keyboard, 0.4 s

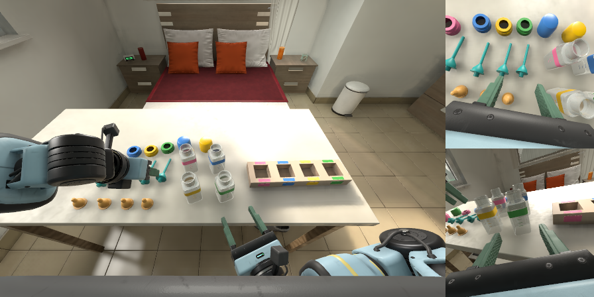R 43 448 144, -37 17 92, 93 0 37, 72. L -231 389 250, 2 89 46, 100 0 -4, 62. Base. Head 0 49. Camera 509, 0 75 66, 100 0 0

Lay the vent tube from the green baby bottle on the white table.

L> a16 r60 s30 k14 q1 z29
